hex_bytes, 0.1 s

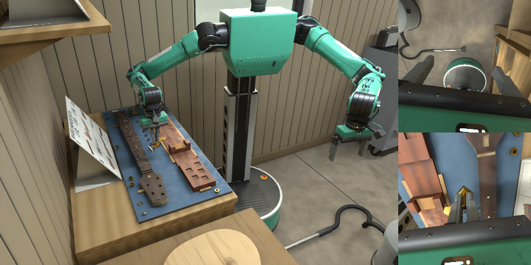R -203 684 1056, -1 100 -1, -90 -1 -43, 8. L 529 636 859, 0 100 0, -98 0 -20, 110. Base. Camera 833, -1 52 85, 100 2 0

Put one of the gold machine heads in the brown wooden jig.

8AE6B98017FF7F2967FFF800800800800800800000800800800
